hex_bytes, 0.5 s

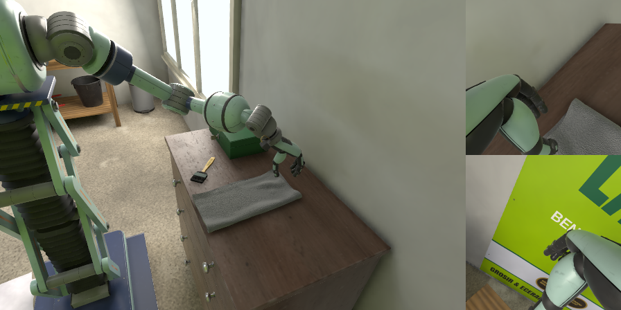R -376 103 293, 0 100 0, 39 0 -92, 96, tips 15 -12 123, 21 106 124, 4 106 125, -13 107 122. L 183 546 684, -1 100 1, -99 -1 -15, 43, tips 15 -18 125, 21 -76 125, 4 -76 125, -12 -77 121. Camera 609, 1 57 82, 100 -2 0

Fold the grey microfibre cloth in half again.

80080080080080080000080080080080080080080080080080080080088E7958CC7FC8094F48E0800800800800800800800800800800800800
